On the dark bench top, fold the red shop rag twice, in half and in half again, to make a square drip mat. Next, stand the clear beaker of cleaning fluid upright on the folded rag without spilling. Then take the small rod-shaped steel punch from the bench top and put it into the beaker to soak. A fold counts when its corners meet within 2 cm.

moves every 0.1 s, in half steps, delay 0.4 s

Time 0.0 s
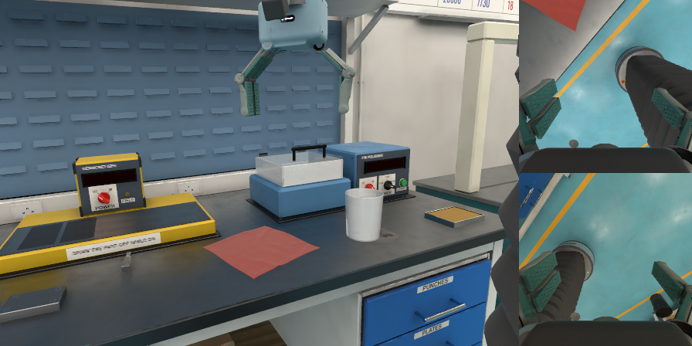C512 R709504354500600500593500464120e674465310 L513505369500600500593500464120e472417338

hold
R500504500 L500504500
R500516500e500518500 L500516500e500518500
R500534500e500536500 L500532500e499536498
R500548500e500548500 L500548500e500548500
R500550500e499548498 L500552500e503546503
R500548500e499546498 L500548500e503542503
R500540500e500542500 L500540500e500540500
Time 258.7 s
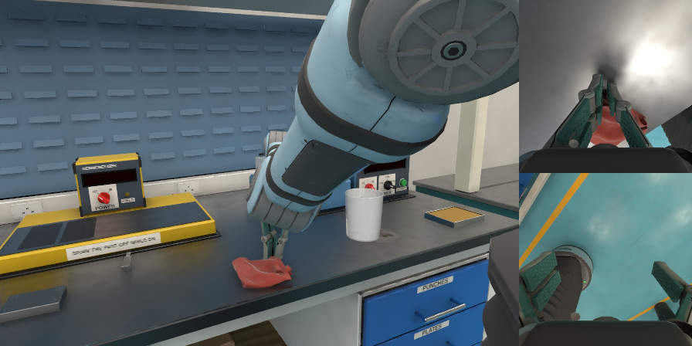C512 R710545354500600500593500464120e674506310 L506580417491600505587510453007e508530354

L493470504494500487500
L491470505495496489504
L494480502496484493500
L498492501498472499500
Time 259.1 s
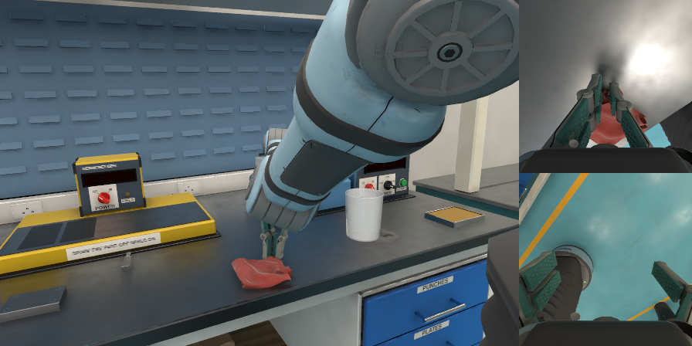C512 R709545355500600500593500464120e674506310 L506578417492600504588509452013e508529355

L499500498500466500500
L501500498500462500505
L501498498500464500500
L501498498500464500500
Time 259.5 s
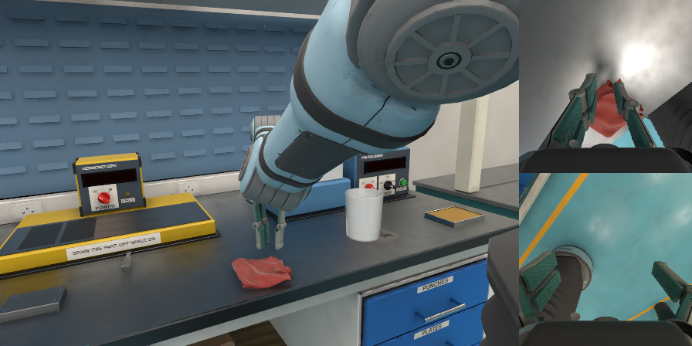C512 R709545354500600500593500464120e674506310 L504573417500600500590500457025e506524358

L499500498500464500500
L499500498500466500504
L501498498500466500500
L501498498500464500503
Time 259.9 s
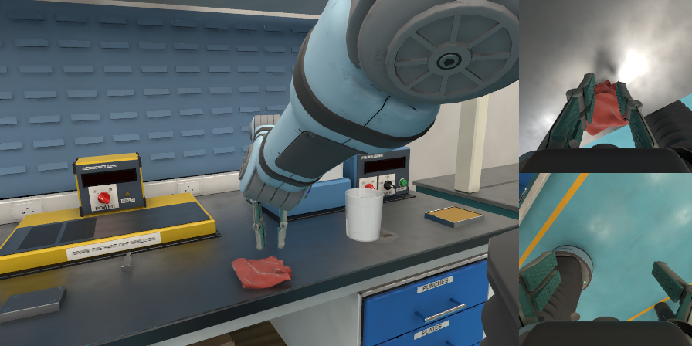C512 R709545354500600500593500464120e674506310 L504572417500600500599500483030e506524358

L501500498500464500500
L501500498500464500500
L499498498500466500500
L499498498500466500504
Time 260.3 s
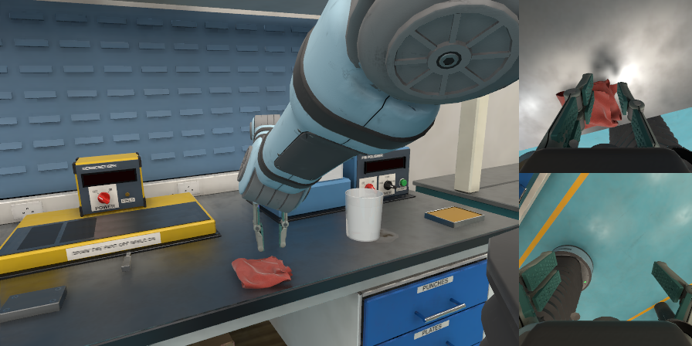C512 R709545354500600500593500464120e674506310 L504572417500600500599500510034e505524357

L501500498500464500500
L501500498500464500500
L499498498500464500503
L499498498500464500505
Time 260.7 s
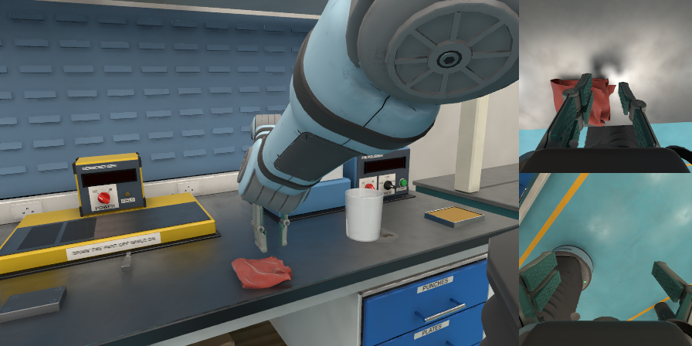C512 R709545354500600500593500464120e674506310 L504572416500600500593500537037e505525357

L501500498500464500500
L501500498500464500500
L499498498500466500500
L499498498500468500500
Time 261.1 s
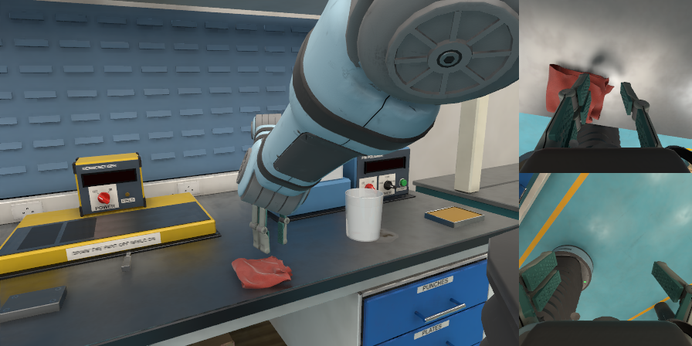C512 R709545354500600500593500464120e674506310 L505572416500600500579501561044e505525357

L499500498500480500500
L499500498500492500503
hold
hold
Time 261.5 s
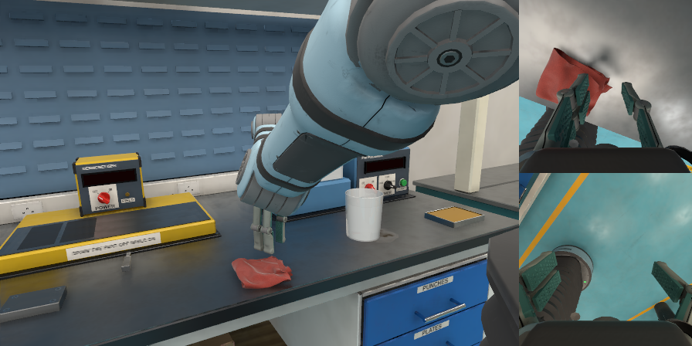C512 R709545354500600500593500464120e674506310 L505572416500600500560501580046e505525357

hold
hold
L499506496495502504482
L498514494488504508465
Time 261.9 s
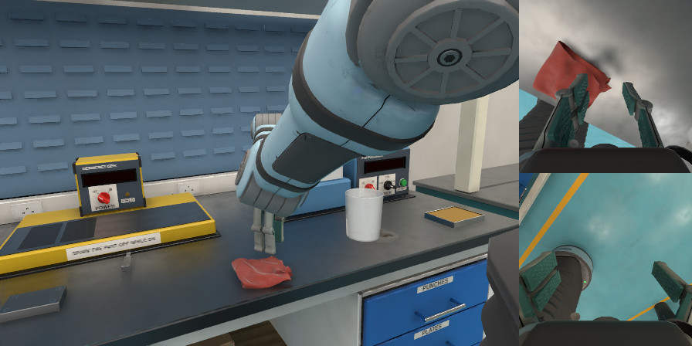C512 R709545354500600500593500464120e674506310 L505572415500600500552501586049e505525356

L498516492482504511500
L498516492482504511500
L499518496488504510500
L499522498493502506500
L500522500
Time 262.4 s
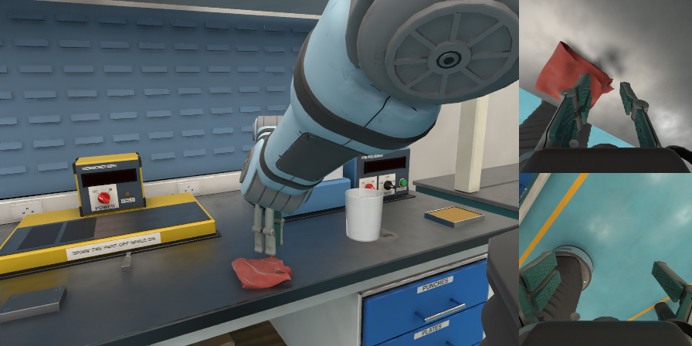C512 R709545354500600500593500464120e674506310 L504573415497600495553506585033e507524358

L500518500501500502500
L500510500
hold
hold
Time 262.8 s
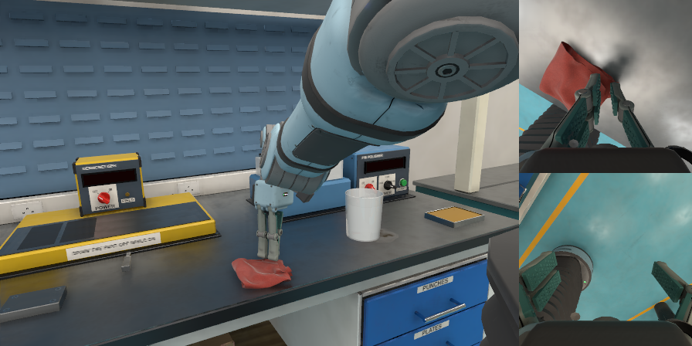C512 R710545355500600500593500464120e674506310 L504578413491598485554518582014e513519362

hold
L498506499497500503493
L495508495495500504500
L495506495507500494500
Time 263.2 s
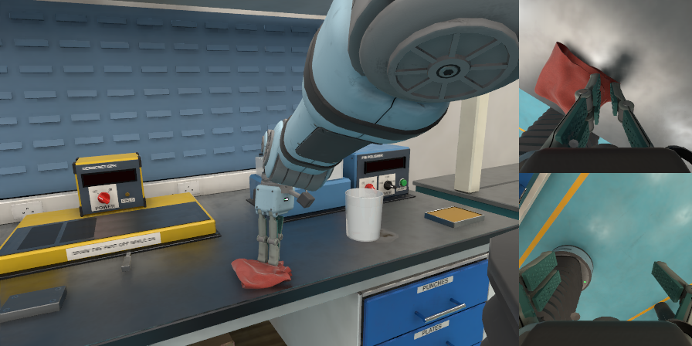C512 R710545354500600500593500464120e674506310 L504580413490598485554518582014e514519362

L495504495521500486500
L494502493526500482500
L496502493528500480500
L496502495526500480500
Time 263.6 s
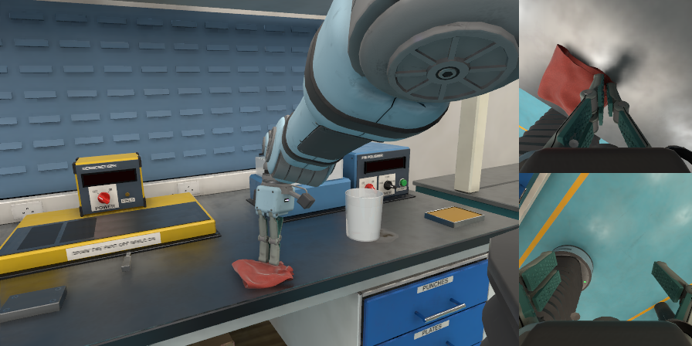C512 R710545354500600500593500464120e674506310 L504580413489598483554520582003e515517363

L498500494524500481510
L501498498515502486500
L502498501508502492500
hold
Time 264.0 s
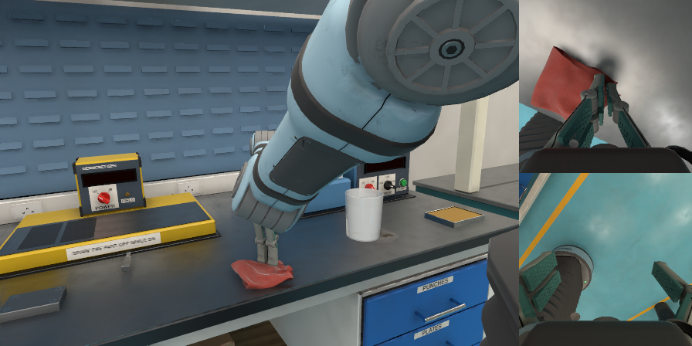C512 R709545354500600500593500464120e674506310 L503580412500600502555499584003e502530352

hold
L501502502
hold
hold
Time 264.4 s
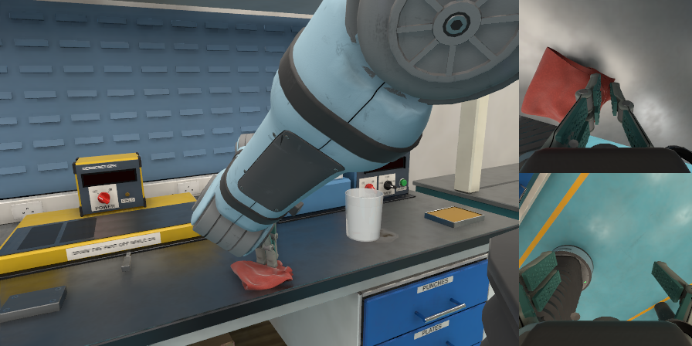C512 R709545354500600500593500464120e674506310 L503579412509599515554483582013e492532345

L502494499498500501500
L502486501495500504506
L502482506490500507500
L504478507486502508513
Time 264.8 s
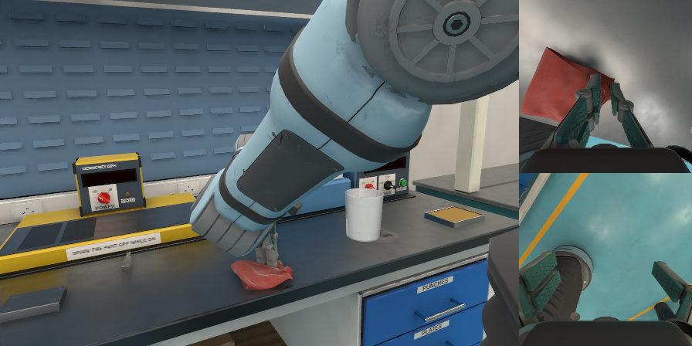C512 R709545354500600500593500464120e674506310 L503579412509598515554483582013e492532345

L507480504490514507500
L508488498495526505508
L507494496497530505500
L508494498497532505508
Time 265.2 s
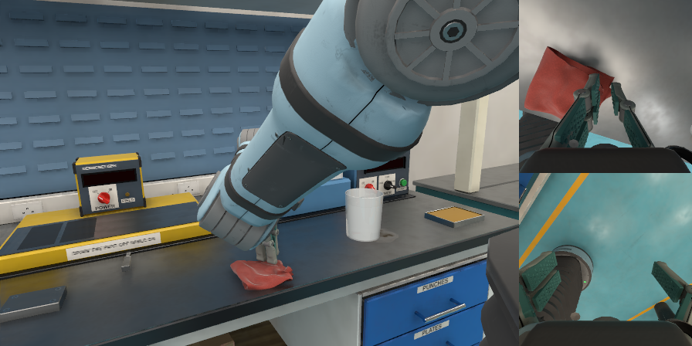C512 R709545354500600500593500464120e674506310 L503577413507599510555487583019e495531348

L508494498495532505500
L506494498495532504507
L506494498497532503500
L507494496497530503500
